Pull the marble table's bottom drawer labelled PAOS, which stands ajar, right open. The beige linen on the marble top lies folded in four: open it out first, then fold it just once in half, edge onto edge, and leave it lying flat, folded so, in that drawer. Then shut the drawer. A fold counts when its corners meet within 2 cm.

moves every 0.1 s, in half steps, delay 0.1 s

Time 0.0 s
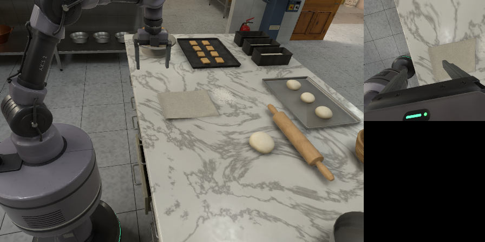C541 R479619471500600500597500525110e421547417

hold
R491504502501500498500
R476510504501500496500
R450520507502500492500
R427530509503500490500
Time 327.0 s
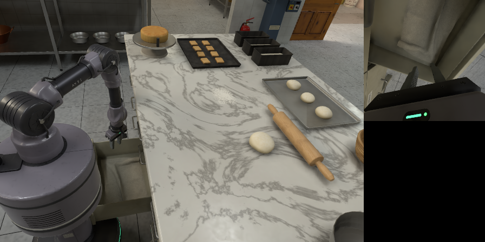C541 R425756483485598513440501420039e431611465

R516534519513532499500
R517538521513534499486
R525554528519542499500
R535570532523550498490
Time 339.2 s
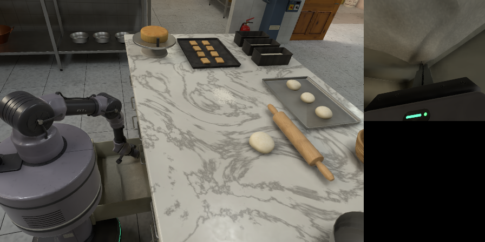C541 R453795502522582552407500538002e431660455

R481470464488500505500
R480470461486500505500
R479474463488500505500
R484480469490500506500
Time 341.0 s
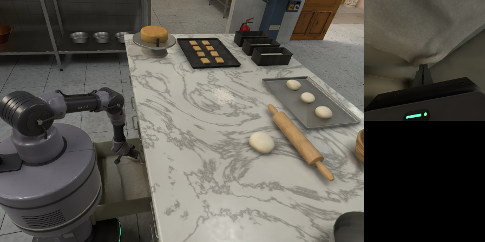C541 R452793497521583551407500538002e434657456

R515530513
R509522507502500499500
R503514503
R498508506
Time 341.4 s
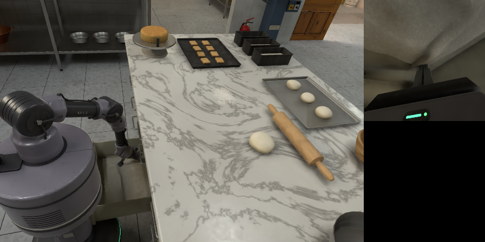C541 R456799500522582553407500538002e433665451

R497506512
R496506515
R496506515
R494506515
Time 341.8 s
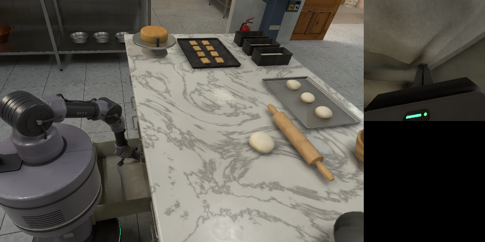C541 R455799501522581554407500538002e431666452

R494506513500500500510
R496506507500500500507
hold
hold
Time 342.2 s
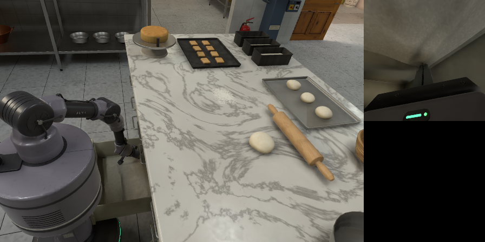C541 R455799504522581554408500538002e430666452

hold
hold
R500506500498500501508
hold
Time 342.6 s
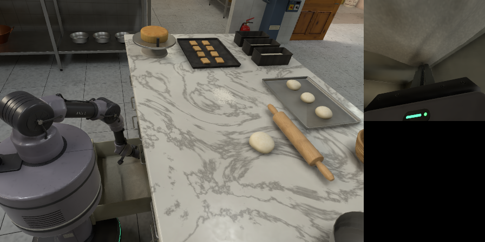C541 R455799505522581554407500538007e430666452

hold
R498506499500500500500
R498506499500500500509
hold
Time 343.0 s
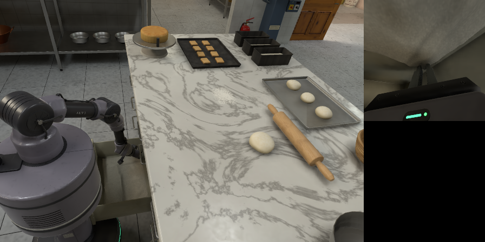C541 R455799505522581554408500538014e430666452

R501506498
hold
R499504498
R495496496
R490484493
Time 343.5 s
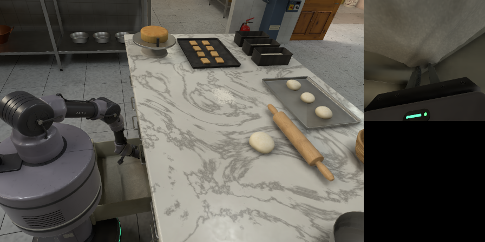C541 R454799504522581554407500538023e430666453

R485470487
R481464480498498501500
R470456473493498502500
R462448465491498504500
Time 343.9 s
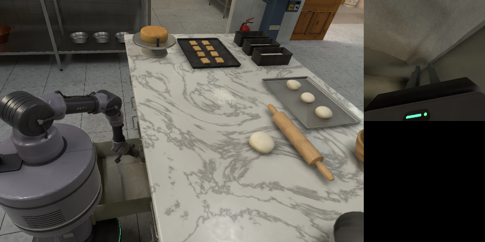C541 R451792501521582553407500537023e431659456

R459446462491496504500
R460450464493496504500
R469462471493496504500
R478474481
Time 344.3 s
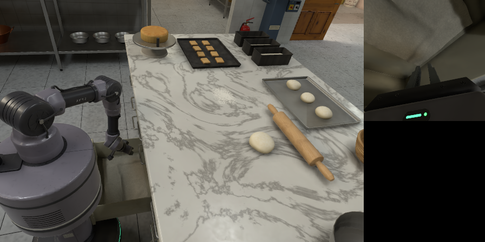C541 R442781493518586548406500535023e431644462

R488486490
hold
hold
hold
R495494495496492501504
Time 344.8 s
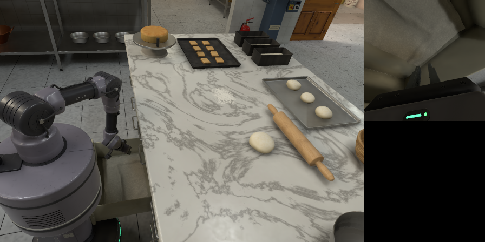C541 R440778491517586547406500535023e431640463

R491486489492480500516
R483474481487464501500
R475462470481448503529
R473456463476440504500
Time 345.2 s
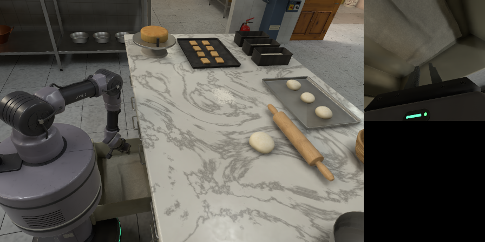C541 R438775488511589545402502520039e433635463

R471452463476436504514
R469452460476432504500
R472454457479432502509
R479460455483432502500
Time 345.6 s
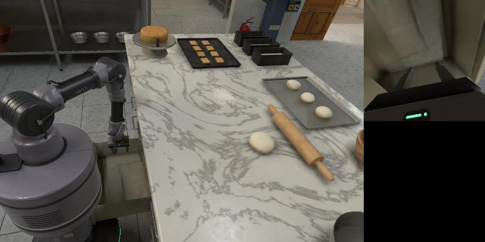C541 R431765480492595529404500473066e437620461

R486464455487430503509
R490470454491430502500
R492476452496430501508
R492480452498430501500
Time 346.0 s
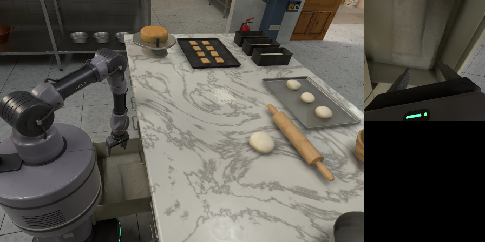C541 R428757471481597513430496428084e439611459

R494478453497430503508
R494478453497430503500
R494480453498430501507
R494480453498432501500
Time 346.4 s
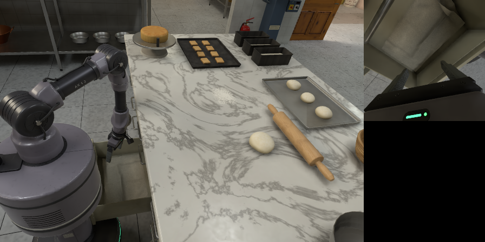C541 R428752461476597501476495403100e441606457

R497482458498438501503
R498488468498456501500
R497492481498472501500
R497496489498486501500
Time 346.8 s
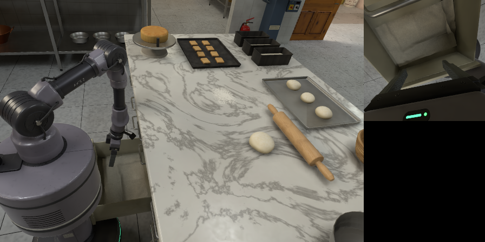C541 R427748453478597490520495402110e440602457

hold
hold
hold
R507512490495498495487
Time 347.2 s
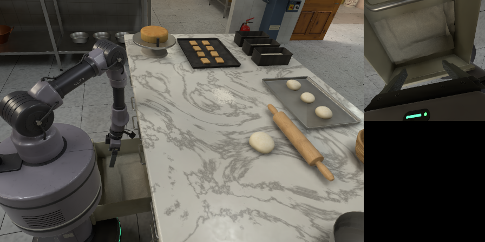C541 R427747452478597488526494404110e440602457

R514526481493496490475
R514530479491498487500
R514528479491498487464
R516526481491496487500
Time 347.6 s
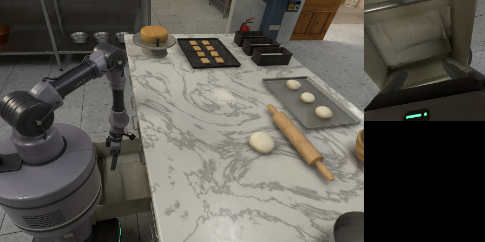C541 R429752448484597483527488405098e439606458

R516526481491496487486
R516526481491498487500
R516526481491498487483
R520532479490496485500
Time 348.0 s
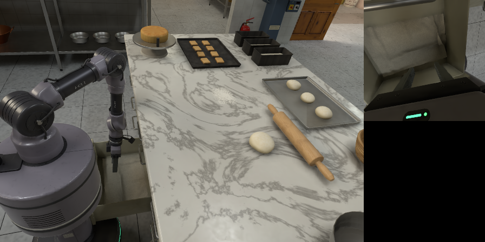C541 R433758444493597477528480406062e438612460

R527538476488496482483
R530540475489496480500
R532542474489494480490
R542556468488492476500
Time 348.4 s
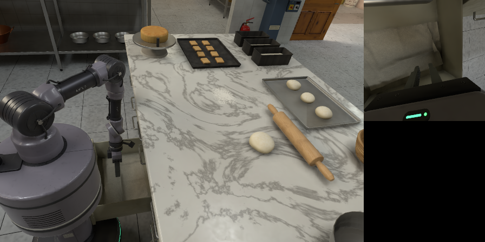C541 R437764439502595470528470409028e437621462

R552568461485492471491
R559574460485492471500
R561572461487490472492
R558568464489490472500
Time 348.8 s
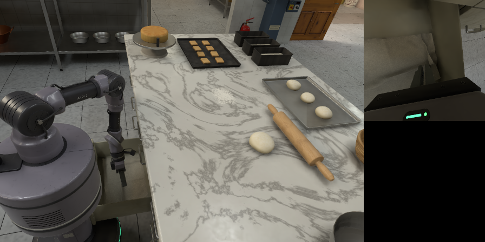C541 R448779430522589460526455414008e436639461

R550564468490492475500
R542556474493494479500
R536544477498496485500
R530530475499496489500
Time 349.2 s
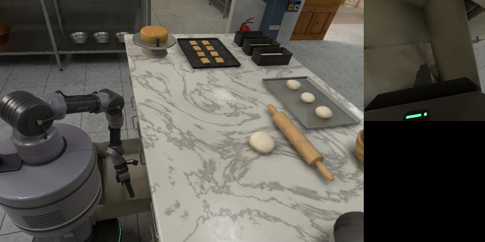C541 R458792424537582455522446419000e434659455

R526518472500496492500
R525508470502498492500
R523502469502498494500
R529500479500498494500
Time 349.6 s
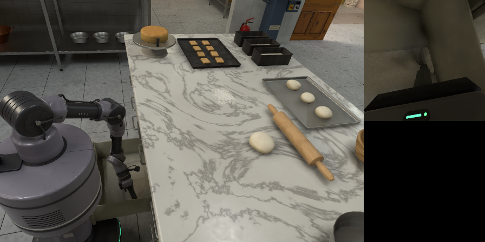C541 R466798417544578456520444420000e437665449

R534500491500498494500
R535500501
R536498506501498496500
R537498508
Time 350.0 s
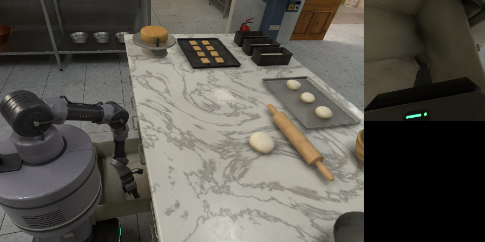C541 R472798415546577456519443420000e441666445

R535500508501500496500
R531500507499500496500
R526500505499498496500
R513506504
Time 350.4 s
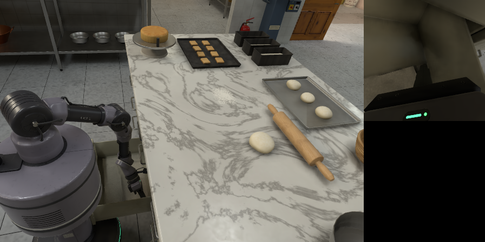C541 R479798416548576457518443420000e443667442

R505510504
hold
hold
hold
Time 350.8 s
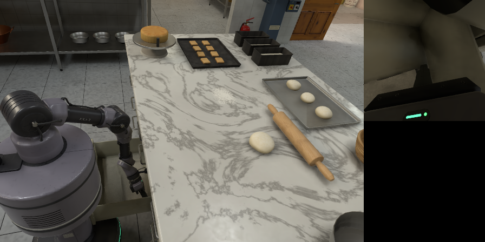C541 R482799417550575457518443420000e443668441

R500492500
R497480503502500501510
R493472510504500501507
R487470515508502502517
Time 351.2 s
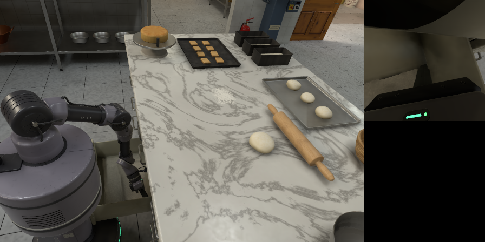C541 R482796418550576458518444419000e444666442

R485476525512502501500
R485484533516502502515
R485488531516502502500
R487490523514502502500
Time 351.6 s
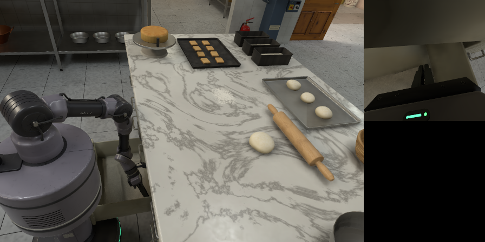C541 R479792423549580464518451415005e445658446

R492496512
hold
hold
R500500500502500501500
hold
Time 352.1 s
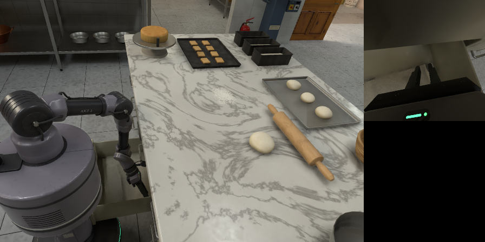C541 R477790426548582469517456412024e445655448

hold
hold
R510508493498500499496
R521516485497500497495
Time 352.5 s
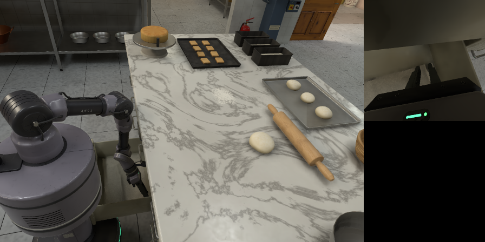C541 R477790426548582469517457411024e446654448

R523522486497500497500
R520526489
R512522493
R507516498
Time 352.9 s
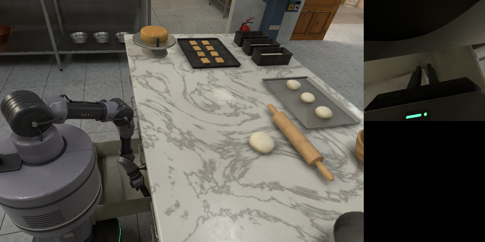C541 R482795423548581467517455412019e446660443

R504508501
R500504500
hold
R500500500500500500493
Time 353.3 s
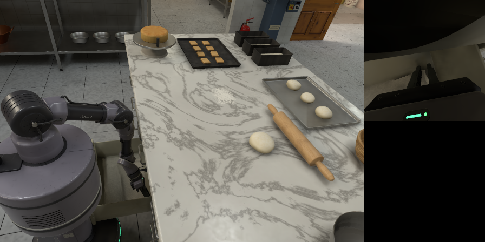C541 R482797423549581468517455412019e446662442

hold
hold
hold
hold
hold
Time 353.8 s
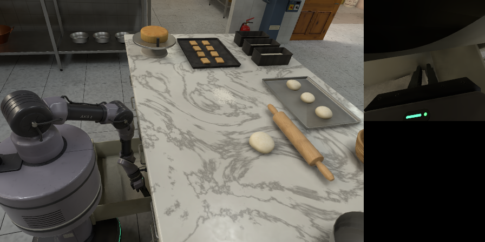C541 R483797423549581467517455412016e446662442

R500500500500500500496
R500502500
R500502500500500500495
R500502500
